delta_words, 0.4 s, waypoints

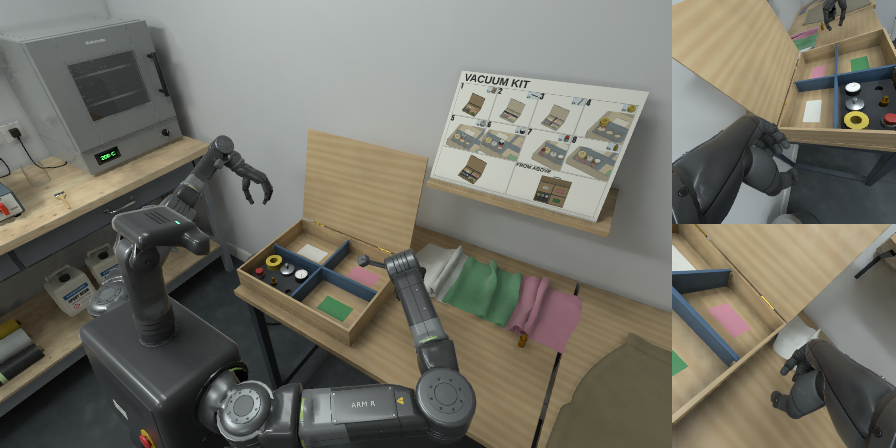R 141 788 714, -1 100 0, 36 0 93, 15, tips 15 26 124, 15 68 125, 6 44 75, -10 40 66, -21 39 60. L -324 726 1120, -1 98 -18, -100 -1 1, 31, tips 15 -23 124, 21 -70 125, 4 -70 125, -12 -70 121, -27 -72 109. Base. Camera 903, -3 60 80, 100 6 0

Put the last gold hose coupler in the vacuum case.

R right 143 near 50 cw 15 open 1t500500500i500500500m500500500r500500500l500500500 L right 0 open 1t500501500i500500500r500500500l500500500
